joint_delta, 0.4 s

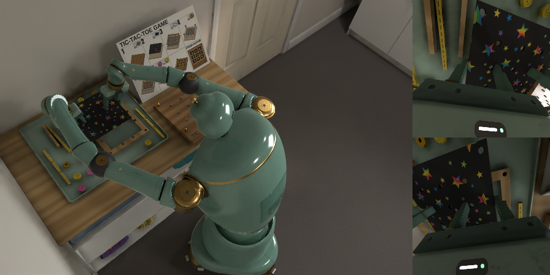R joints 124 -15 -86 26 -115 104 20, 706 77 84, 14 21 -97, -17 -96 -23, 58. L joints 122 25 -86 40 142 -116 44, 740 250 84, 5 -25 -97, -21 -95 23, 57. Torso joints 101. Base. Camera -156 633 1386, 29 -44 -85, -79 -61 5

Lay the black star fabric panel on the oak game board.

R499497503496502496498499 L499498502499504500498499 B490487500
